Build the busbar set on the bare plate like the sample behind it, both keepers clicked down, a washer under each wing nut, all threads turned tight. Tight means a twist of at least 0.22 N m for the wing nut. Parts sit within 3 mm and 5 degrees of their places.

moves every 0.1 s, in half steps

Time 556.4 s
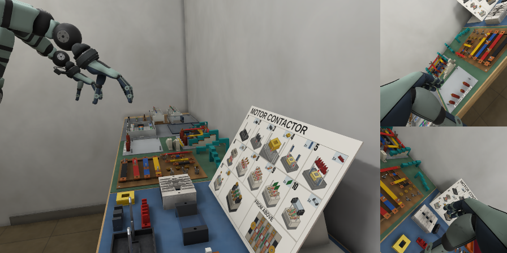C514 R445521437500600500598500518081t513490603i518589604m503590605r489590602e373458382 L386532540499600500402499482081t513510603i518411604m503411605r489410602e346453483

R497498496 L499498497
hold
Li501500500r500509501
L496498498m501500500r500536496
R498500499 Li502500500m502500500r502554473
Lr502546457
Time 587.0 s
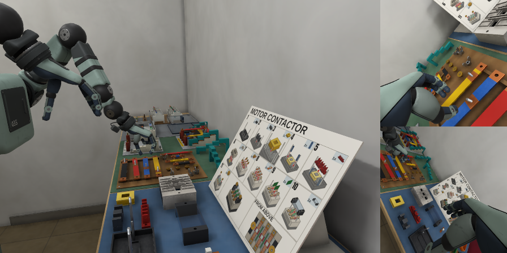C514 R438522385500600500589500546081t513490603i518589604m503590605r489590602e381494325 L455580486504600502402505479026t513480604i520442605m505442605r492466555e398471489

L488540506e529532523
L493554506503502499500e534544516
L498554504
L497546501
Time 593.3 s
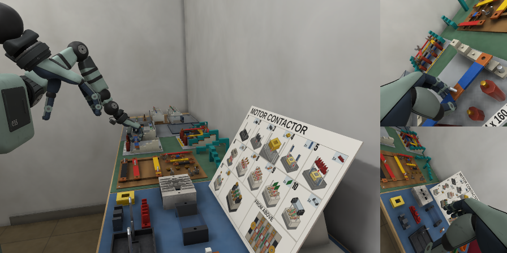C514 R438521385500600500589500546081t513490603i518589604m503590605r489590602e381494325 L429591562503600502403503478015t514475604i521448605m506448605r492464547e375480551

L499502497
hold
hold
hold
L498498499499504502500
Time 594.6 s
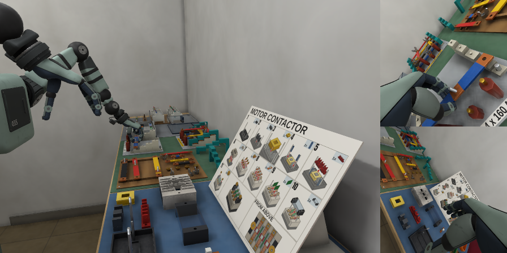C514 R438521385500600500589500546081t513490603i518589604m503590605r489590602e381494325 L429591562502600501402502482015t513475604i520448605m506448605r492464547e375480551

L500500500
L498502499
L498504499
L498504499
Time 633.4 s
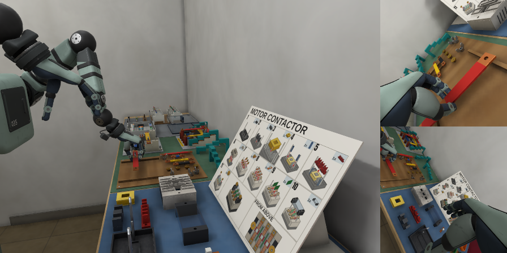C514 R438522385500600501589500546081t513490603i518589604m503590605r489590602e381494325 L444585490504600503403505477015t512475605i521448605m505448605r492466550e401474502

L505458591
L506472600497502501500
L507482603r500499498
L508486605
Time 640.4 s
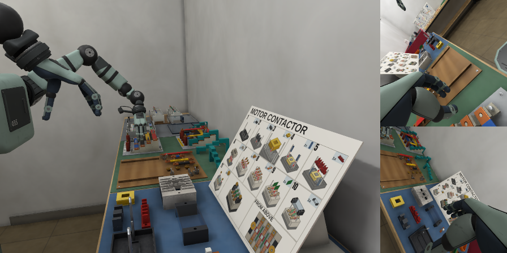C514 R438522385500600500589500546081t513490603i518589604m503590605r489590602e381494325 L441579530501600496472504596025t512479605i520442606m505442605r492466555e388485545

L494518493500512500500
L496508498500504500500
hold
hold
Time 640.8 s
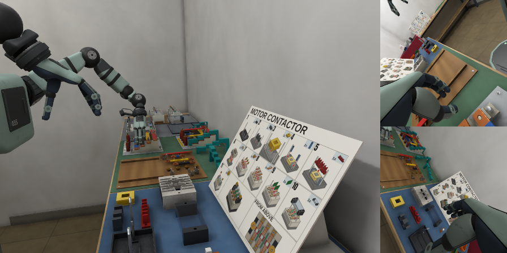C514 R438521385500600500589500546081t513490603i518589604m503590605r489590602e381494325 L441582528500600496480504598025t512479605i520442606m505442605r492466555e390487544

L497500501
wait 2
L498500504
hold
L497500501
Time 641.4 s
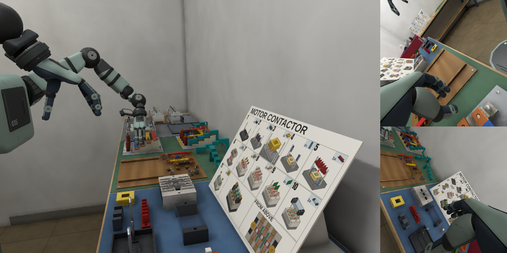C514 R438521385500600500589500546081t513490603i518589604m503590605r489590602e381494325 L440583529500600496480504598025t512479605i520442606m505442605r492466555e390487545

hold
hold
B503498500
B511494500
B523487500
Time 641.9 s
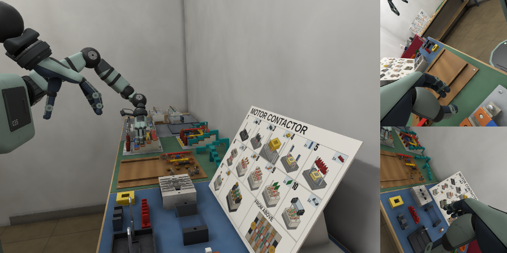C514 R440521385501600500589499546081t513490603i518589604m503590605r489590602e383494325 L443582528500600496480504598025t512479605i520442606m505442605r492466555e392487544

B534481499
B542476499
B548472499
B550471500
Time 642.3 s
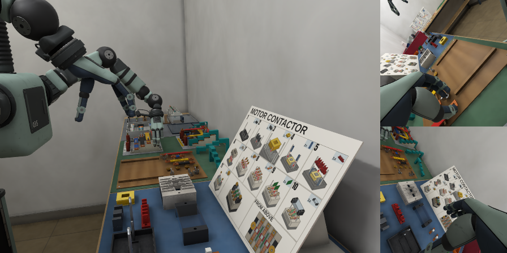C514 R462522377500600500589500546081t513490603i518589604m503590605r489590602e401494318 L464583520500600496480504598025t512479605i520442606m505442605r492466555e411487537

B548472500
B543476499
B536479499
B526485500
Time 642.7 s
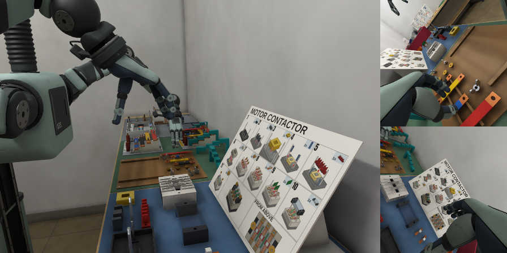C514 R481522369500600500589500546081t513490603i518589604m503590605r489590602e421494310 L484583513500600496481503598025t512479605i520442606m505442605r492466555e431487530

B514492500
hold
hold
hold
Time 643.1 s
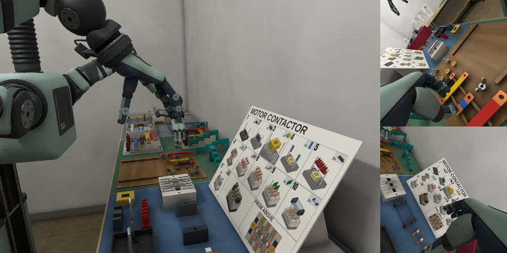C514 R481521369500600500589499546081t513490603i518589604m503590605r489590602e425494309 L485582513500600496481504598025t512479605i520442606m505442605r492466555e434487528

hold
hold
hold
hold
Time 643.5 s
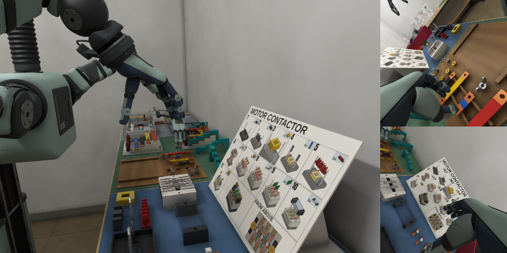C514 R483522369500600500589500546081t513490603i518589604m503590605r489590602e425494309 L486583512500600496481504598025t512479605i520442606m505442605r492466555e435487528

hold
hold
hold
L496516500t500499500i500502500m500501500
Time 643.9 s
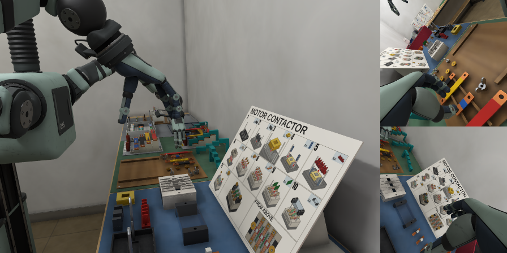C514 R482521369500600500589500546081t513490603i518589604m503590605r489590602e425494309 L485583512500600496481504598025t512479605i520442606m505442605r492466555e435487528

L491534500498498499500
L491542500
L495544502m500501500
L497536501
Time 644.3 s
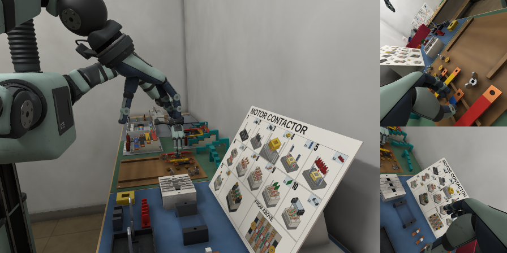C514 R482521369500600500589500546081t513490603i518589604m503590605r489590602e425494309 L484592513500600495480505598023t513478605i520444606m505443605r492466555e437493529

L498526499
L498512499
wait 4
L498498499
hold
hold
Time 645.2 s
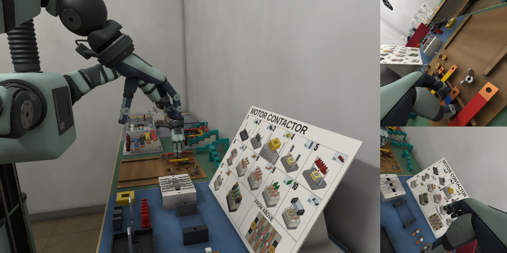C514 R482521369500600500589500546081t513490603i518589604m503590605r489590602e425494309 L484594512500600495480505598022t513478605i520444606m505443605r492466555e438495530

L498498499
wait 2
Lt500496500i500504500m500504500
Lt500495500i500506500m500505500
Lt500495500i500506500m500505500
Lt500495500i500506500m500505500
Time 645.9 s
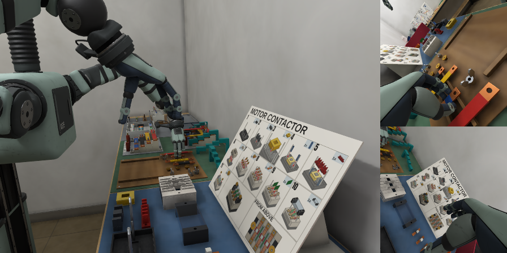C514 R482521369500600500589500546081t513490603i518589604m503590605r489590602e425494309 L484594512500600495480505598015t513475605i520448606m505447605r492466555e438495529

Lt500499500i500501500m500506500
Lt500495499i499503499m500502499
Lt501489497i499505498m500503498r500500498
Lt502483494i499507497m500505496
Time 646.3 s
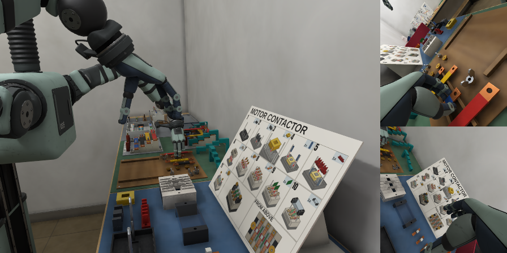C514 R482521369500600500589500546081t513490603i518589604m503590605r489590602e425494309 L484594512500600495480505598013t512475605i520450606m505449606r492466555e438495529

L497486501r500500497
L496464503t502484495i499508498m499507497
L481444511i498509497m499508497r500500498
L459434527r500500498
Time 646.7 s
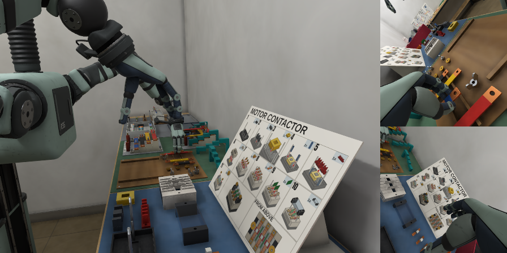C514 R482522369500600500589500546081t513490603i518589604m503590605r489590602e425494309 L483588513500600496480504598011t513473604i520449606m505449605r492466552e435490529

L436440542
L421456555r500500498
L414472561500502500500
L412484564r500500498
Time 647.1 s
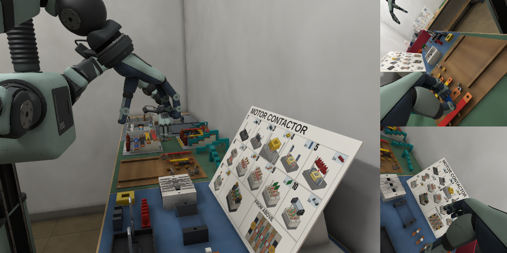C514 R482521369500600500589500546081t513490603i518589604m503590605r489590602e425494309 L468578524501600496480505598011t513473605i520450605m505450605r492466550e424480533

L412492564500502500500
L410494564
L408494563m500506498r500499498
L411494562
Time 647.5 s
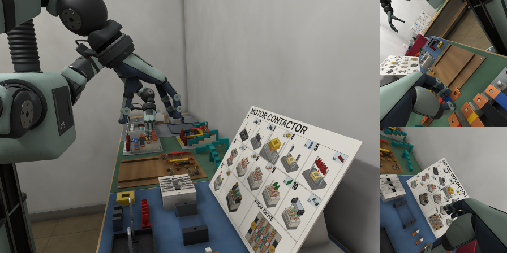C514 R482521369500600500589500546081t513490603i518589604m503590605r489590602e425494309 L449576538501600495481505598011t513473605i520450605m505449605r492466548e414477536

L411498562
L414504561502502501500
L424514553i499508498m499507497r500499500
L438524542499502502500
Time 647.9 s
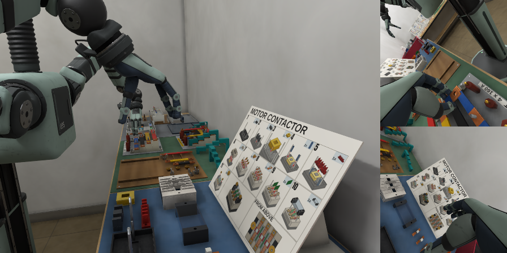C514 R482521369500600500589500546081t513490603i518589604m503590605r489590602e425494309 L431578551502600496481505598011t513473605i520450605m506449605r492465547e407479540

L457532530
L476534517
L490526506
hold
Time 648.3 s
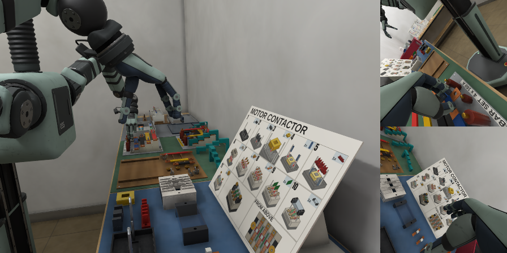C514 R482521369500600500589500546081t513490603i518589604m503590605r489590602e425494309 L426584555501600495482506598011t513473605i520450606m505449605r492464547e406485544

hold
hold
hold
hold
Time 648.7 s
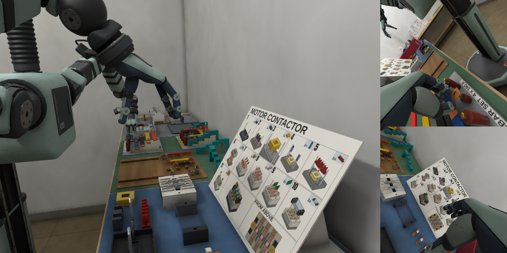C514 R482521369500600500589500546081t513490603i518589604m503590605r489590602e425494309 L426585555501600495482505598011t513473605i520450606m505449605r492464547e406485544

L501506498499498502500
L503510499497496505500
L501508498
hold
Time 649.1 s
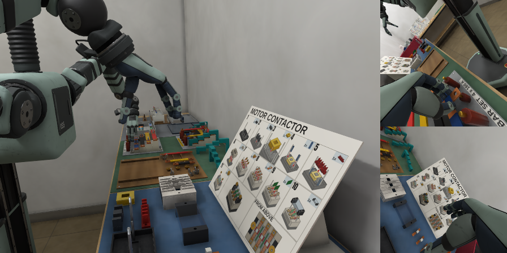C514 R482521369500600500589500546081t513490603i518589604m503590605r489590602e425494309 L426586555498600494480506598011t513473605i520450606m505449605r492464547e406487545

hold
hold
hold
hold
L499498497
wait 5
L498502499498498499500
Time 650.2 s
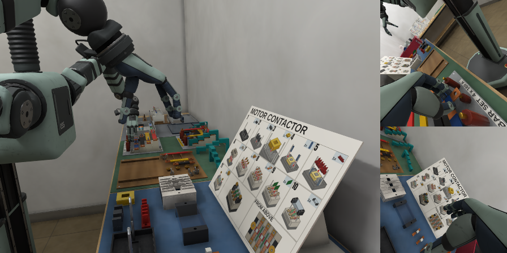C514 R482521369500600500589500546081t513490603i518589604m503590605r489590602e425494309 L426586555498600494480506598011t513473605i520450606m505449605r492464547e406487545

L498504499
L498506499500500500500
L498508499
L499506497
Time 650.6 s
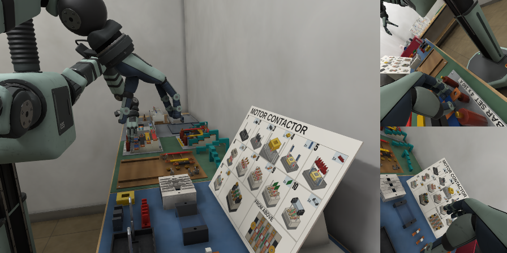C514 R482521369500600500589500546081t513490603i518589604m503590605r489590602e425494309 L426588555498600493479506598011t513473605i520450606m505449605r492464547e406488546

hold
hold
L498498499
hold
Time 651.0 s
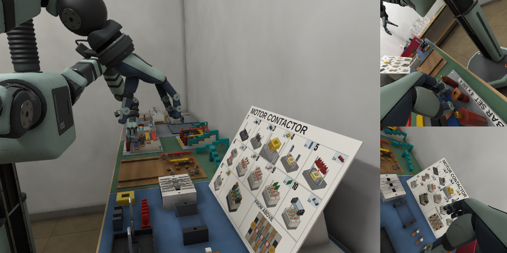C514 R482521369500600500589500546081t513490603i518589604m503590605r489590602e425494309 L426588555498600493479506598011t513473605i520450606m505449605r492464547e406488546

hold
L498498499500502500500
L498500499
L498504499
L498508499
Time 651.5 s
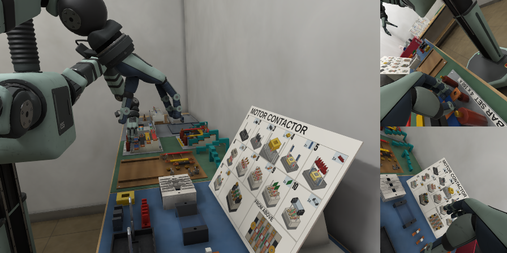C514 R482521369500600500589500546081t513490603i518589604m503590605r489590602e425494309 L426589555498600493480507598011t513473605i520450606m505449605r492464547e407489546

L498508499
L498508499
L498506499
L498506499
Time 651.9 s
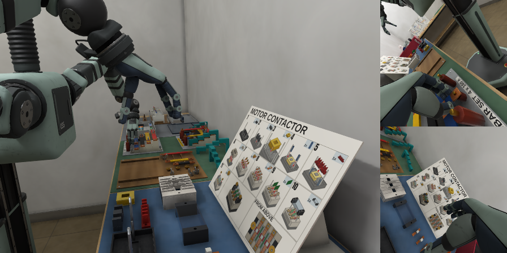C514 R482521369500600500589500546081t513490603i518589604m503590605r489590602e425494309 L426591555498600493480506598011t513473605i520450606m505449605r492464547e407490547

L499508497
L499506497
L498498499
L498498499t501485495
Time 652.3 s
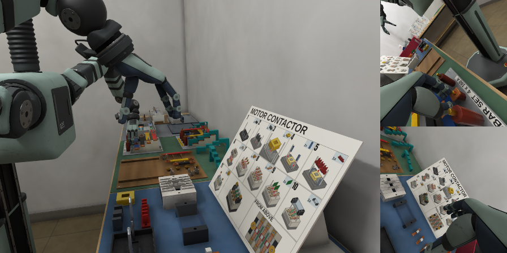C514 R482521369500600500589500546081t513490603i518589604m503590605r489590602e425494309 L426591555498600493480506598011t513473605i520450606m505449605r492464547e407491547

hold
hold
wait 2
Lt501486496i499508497m500506498
Lt500494498i499504499m500503499
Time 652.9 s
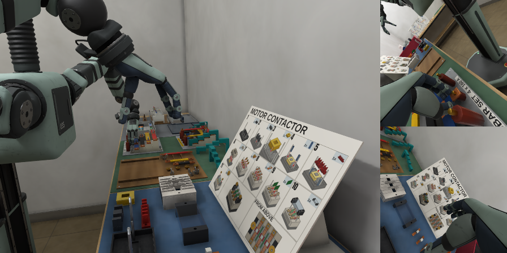C514 R482521369500600500589500546081t513490603i518589604m503590605r489590602e425494309 L426591555498600493480506598011t512473605i520450606m505449605r492464547e407491547

Lt500501500i500499500m499500500
Lm500499500
Li500499500
Lt500501500i500499500m500499500
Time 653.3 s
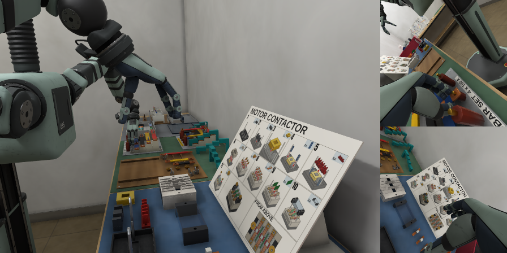C514 R482521369500600500589500546081t513490603i518589604m503590605r489590602e425494309 L426591555498600493480506598015t512475605i520448606m505448606r492464547e407491547

Lt500502500i500498500m500498500
Lt500504500i500496500m500495500
hold
Lt500501500
Lm500499500
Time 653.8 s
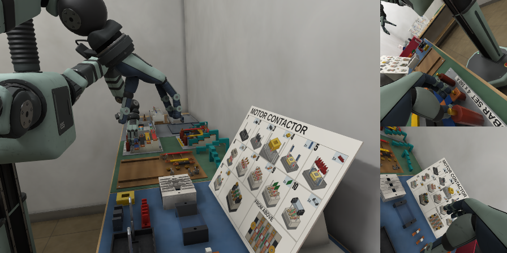C514 R482521369500600500589500546081t513490603i518589604m503590605r489590602e425494309 L426591555498600493480506598022t512479605i520445606m505443606r492464547e407491547

L499482497500502500500i500498500m500501500r500501503
L500460496i500499499r500501504
L511442481501506498500i500500499r500501504
L527436457501512498500t500499500r500501505
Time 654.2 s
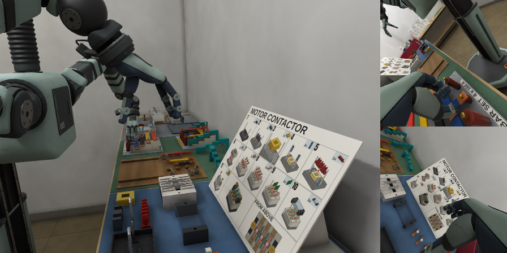C514 R482521369500600500589500546081t513490603i518589604m503590605r489590602e425494309 L427584554499600493482506598022t512478605i520444605m505444606r492465551e407485544

L542446436500514500500r500501504
L554466419500516500500r500501504
L559486413501516498500
L558496410501516498500
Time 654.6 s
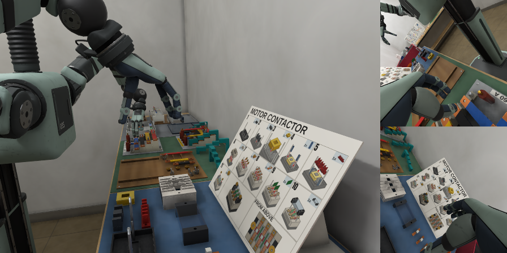C514 R482521369500600500589500546081t513490603i518589604m503590605r489590602e425494309 L438577538498600494494506600021t512477605i520444605m505444606r492466555e417476534

L557500412499514497500
L557502412498514499500
L560502411500516500500
L559502413501516498500
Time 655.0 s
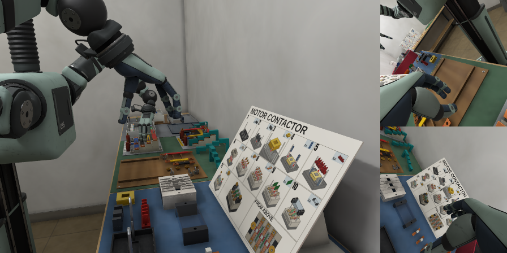C514 R482521369500600500589500546081t513490603i518589604m503590605r489590602e425494309 L450577519498600495505505600021t512477605i520444605m505444606r492466556e427474525

L558502410499516497500
L558502410499514497500
L559504413501514498500
L556504414501516498500
